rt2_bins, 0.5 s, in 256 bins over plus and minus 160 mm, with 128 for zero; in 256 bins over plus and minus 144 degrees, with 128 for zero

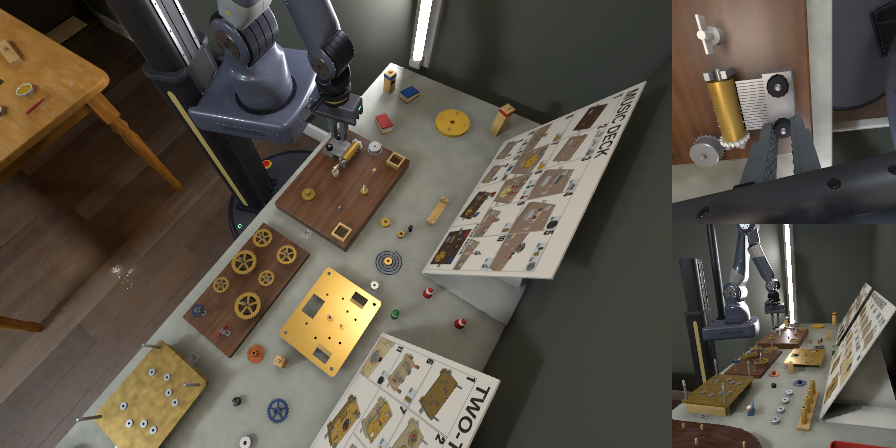R 278 -76 63, 0 0 -100, -99 17 0, 16. Base. Camera 470 -598 720, -18 39 -90, 96 27 -8

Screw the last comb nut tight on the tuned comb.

0 128 128 128 128 128 110 237 128 128 128
